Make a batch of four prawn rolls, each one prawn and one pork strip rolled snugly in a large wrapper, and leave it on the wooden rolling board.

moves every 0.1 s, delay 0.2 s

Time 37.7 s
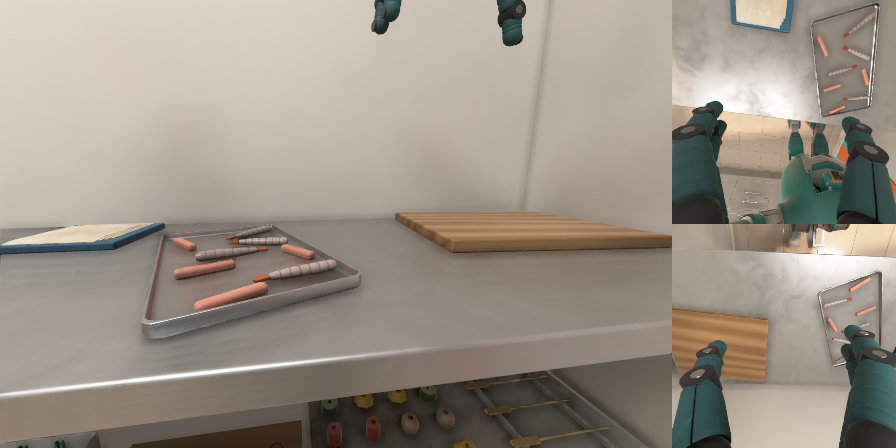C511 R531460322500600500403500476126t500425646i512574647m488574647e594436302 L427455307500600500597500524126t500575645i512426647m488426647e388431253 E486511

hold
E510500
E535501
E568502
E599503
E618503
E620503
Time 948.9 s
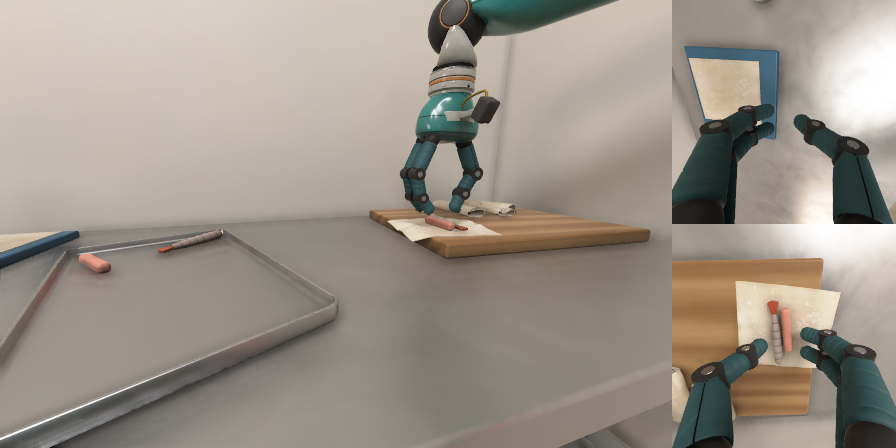C512 R539514346499600500403499475036t500473645i512526647m488526646e600446303 L395506299494598519529519406021t500520645i512481646m488482647e367449220 E482512

R500506501
hold
hold
hold
R501500500500500501500t500505500i500495500m500496501
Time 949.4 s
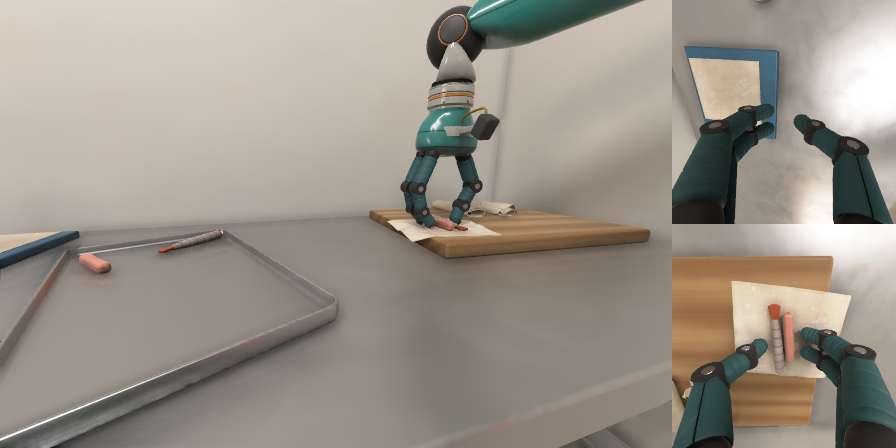C512 R539518346500600500403500474036t500473645i512526647m488526646e600446304 L395507299494598519529519406021t500520645i512481646m488482647e367449220 E482512

hold
R500500500499500502500t500505500i500495500m500496500
Rt500505500i500495500m500494500
Rt500501500i500499500m500498500
Rt500502499i500498499m500497499
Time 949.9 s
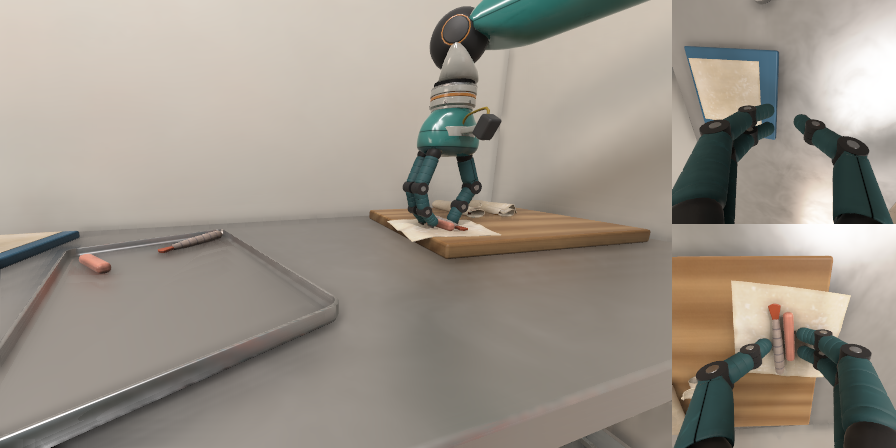C512 R539518346498600499403498474025t500479645i512521647m488521647e600446303 L395507299494598519529519406021t500520645i512481646m488482647e367449220 E482512

Rt500501500i500499500m500499500
Rt500503499i500498499m500498499
Rt500502500i500498500
Rm500498500
Ri500499500m500499500
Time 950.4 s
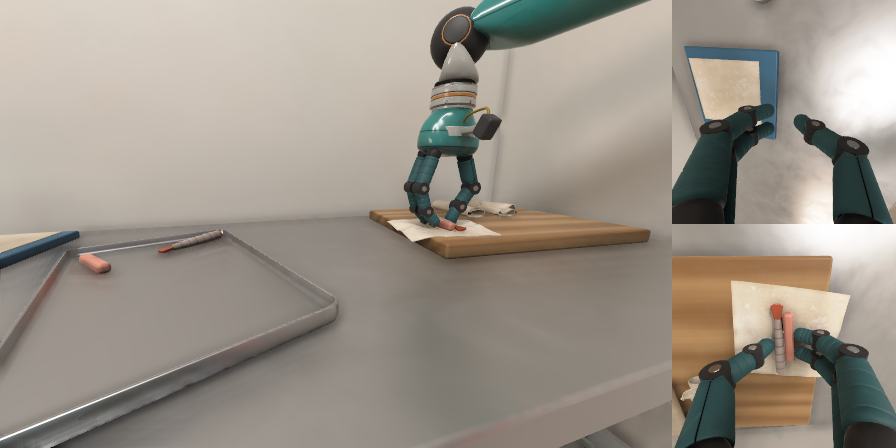C512 R539518346498600499403498474021t500481645i512519646m488519646e600446303 L395507299494598519529519406021t500520645i512481646m488482647e367449220 E482512

hold
Rt500501500i500499500m500499500
hold
hold
Rt500501500i500499500m500499500
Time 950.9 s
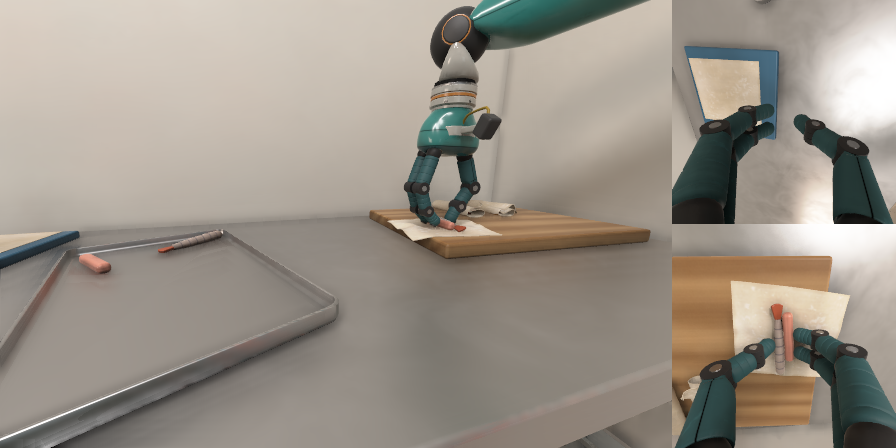C512 R539518346498600499403498474019t500482645i512518646m488518646e600446303 L395507299494598519529519406021t500520645i512481646m488482647e367449220 E482512

hold
Rm500498500
R500500501t500500501m500499500
R500499500500501500500
R500499499500503500500
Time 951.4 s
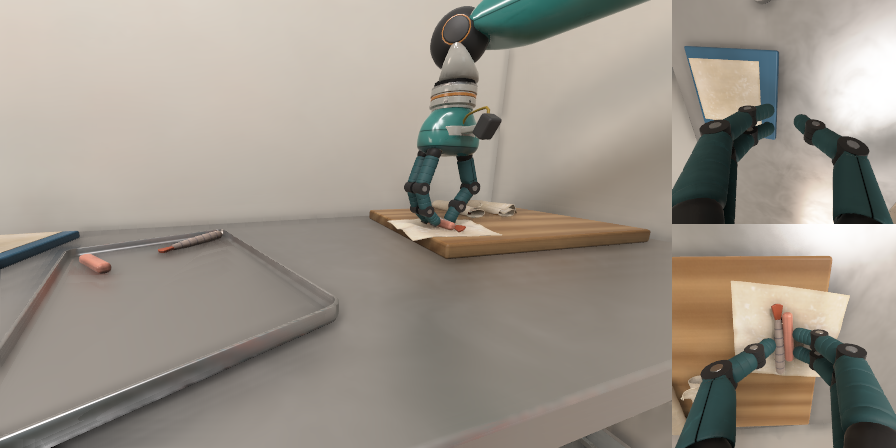C512 R539518346498600499403498474018t500482645i512517646m488517647e600446303 L395507299494598519529519406021t500520645i512481646m488482647e367449220 E482512

R499499499500505500500
R497500499500508500500
R497500498500508501500t500500499
R498500498500507501500
R499500498500506500500
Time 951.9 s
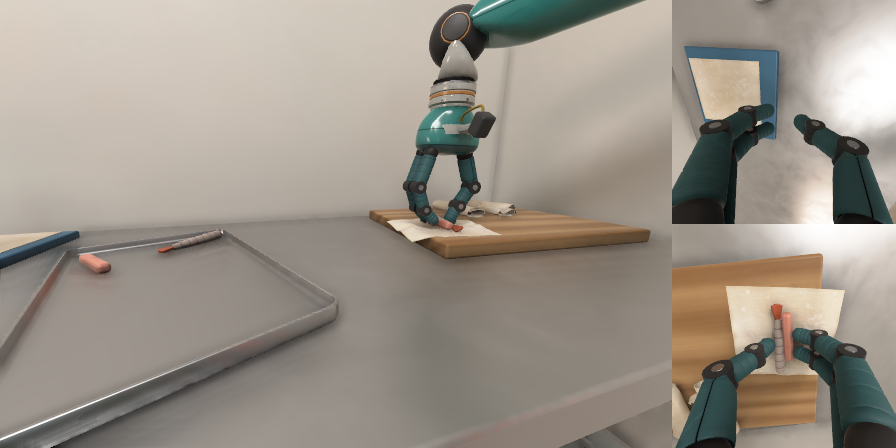C512 R538518345497600500401497485018t500482646i512517646m488517647e600446303 L394507299494598519529519406021t500520645i512481646m488482647e367449220 E482512

R499501499
R499501500500501500500
hold
R500500500t500501500
hold
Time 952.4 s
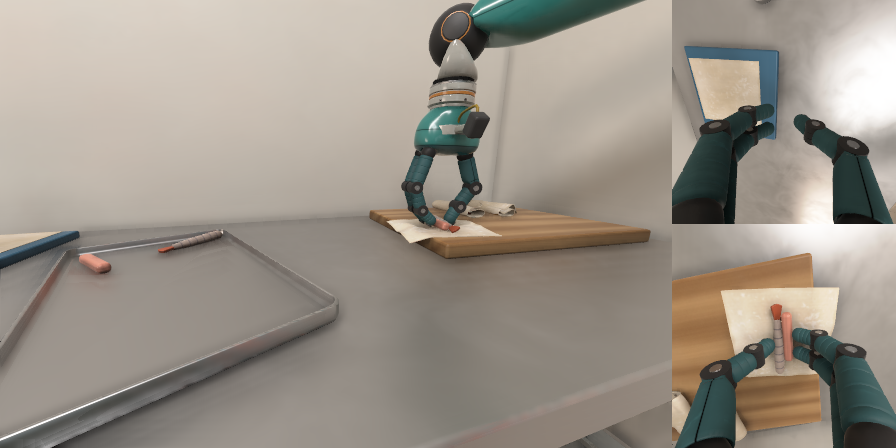C512 R538518345497600500401497490019t500481645i512517646m488517647e600446303 L395507299494598519529519406021t500520645i512481646m488482647e367449220 E482512

hold
R499500499500501500500
hold
R499500499500501500500
R499500498500502500500
R499501499
R499502500t500501500
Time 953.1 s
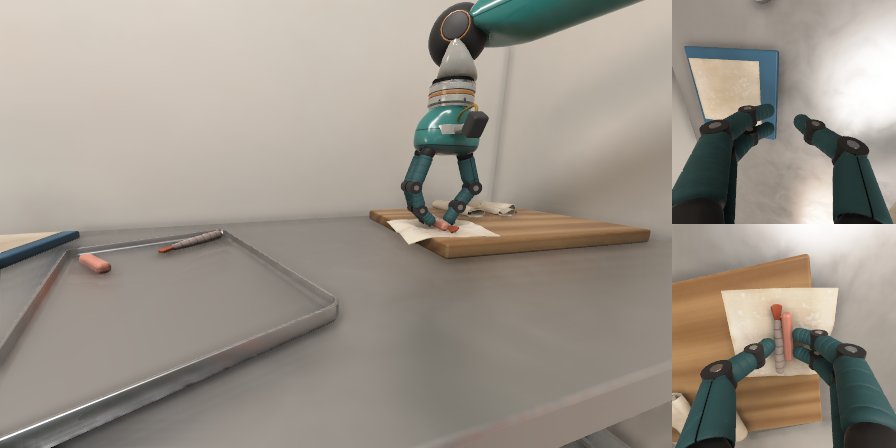C512 R538518344497600500400497492018t500482645i512517646m488517647e600446303 L395507299494598519529519406021t500520645i512481646m488482647e367449220 E482512

hold
hold
hold
Rt500498500i500503500m500503500
Rt500493500i500508500m500508500
R500501501t500492500i500509500m500509500
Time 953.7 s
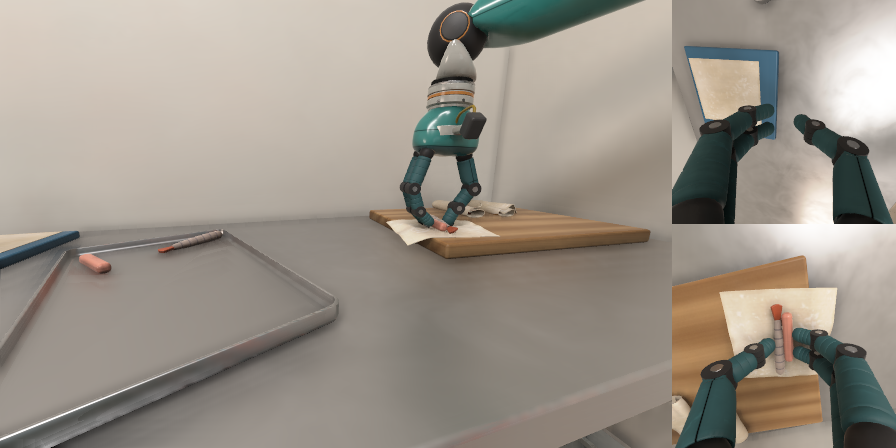C512 R537518344497600500400497493018t500482646i512517646m488517647e600446303 L395507299494598519529519406021t500520645i512481646m488482647e367449220 E482512

Ri500505500m500505500
Rt500497500m500501500
R500499500i500499500
R500498500
R499496500t500501500
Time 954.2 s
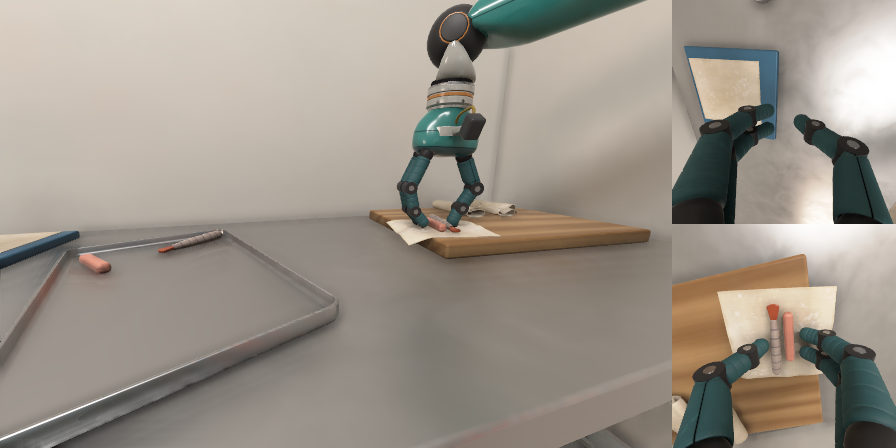C512 R537518344497600500400497493033t500474645i512525646m488525647e600446304 L395507299494598519529519406021t500520645i512481646m488482647e367449220 E482512

R499495500500500499500
R498493500500500497500
R497491500500500496500
R495490499501500493500
R493490498501500491500
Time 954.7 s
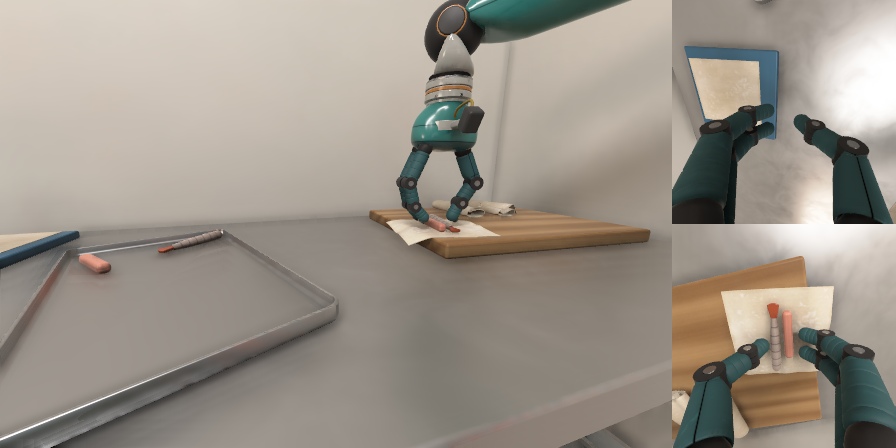C512 R537516344500600500400500493032t500475645i512524646m488524647e598445304 L395507299494598519529519406021t500520645i512481646m488482647e367449220 E482512

R495493499500500493500
R498497500500500497500
hold
hold
hold
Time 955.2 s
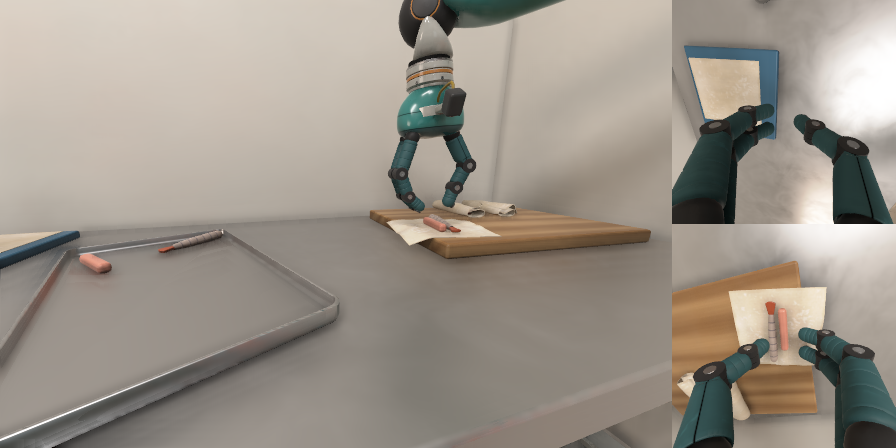C512 R535512344510599501401510493032t500475645i512524646m488524647e593443307 L395507299494598519529519406021t500520645i512481646m488482647e367449220 E482512

R499501500500500497500t500503500i500498500m500498500
R498501501500500495500t500505500i500495500m500495500
R498501501501500492500t500505500e485495506
R498502500501500489500t500504500i500495500m500495500
R498503501501500488500t500503499i500498499m500498499
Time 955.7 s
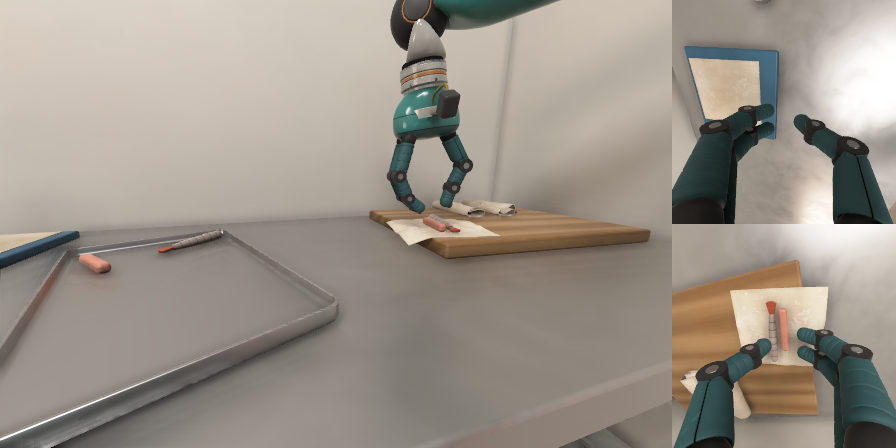C512 R534512344518598501402518493024t500479645i512520646m488521647e589442309 L395506299494598519529519406021t500520645i512481646m488482647e367449220 E482512

R498505501501500489500t500509497i500494498m500493498
R497505501501500490500t500502500i500499500m500498500
R498505501501500491500t500505498i500496499m500496499
R499505500501500494500t500496501i500502501m500502501
R499505500500500496500t500496501
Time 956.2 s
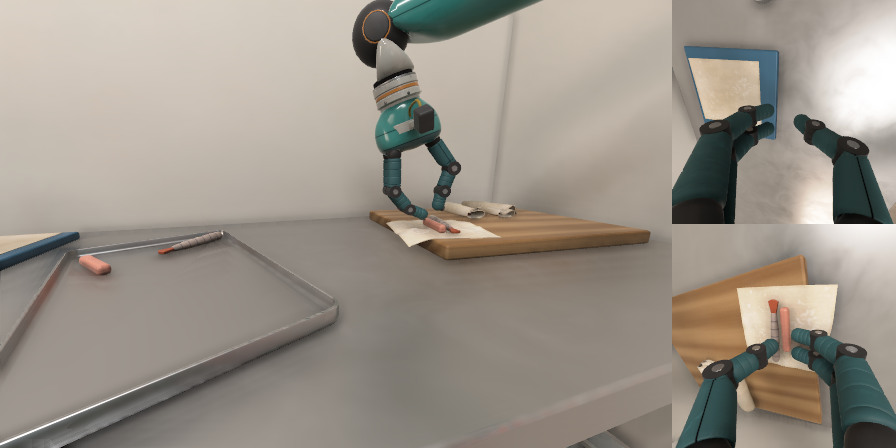C512 R534515344537593503407537494014t500485644i512516646m488516646e578442313 L395507299494598519529519406021t500520645i512481646m488482647e367450220 E482512

Rt500496502
Ri500501501
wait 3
R500501500
R500502500
R500504500
